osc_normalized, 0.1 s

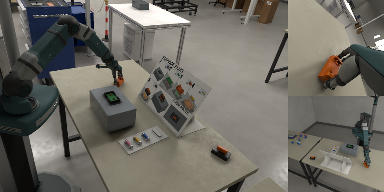R 352 600 24, 22 -3 -98, 17 98 1, 52, tips 14 1 125, 15 92 126, 6 45 62. Base. Camera 660 -769 816, -8 84 -54, 98 15 9

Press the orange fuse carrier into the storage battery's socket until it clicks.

[-0.098, -0.019, 0.001, -0.007, -0.057, 0.093, 0.23, 0.000, 0.000, 0.000, 0.000, 0.000, 0.000, 0.000, 0.000, 0.000, 0.000, 0.000, 0.000]
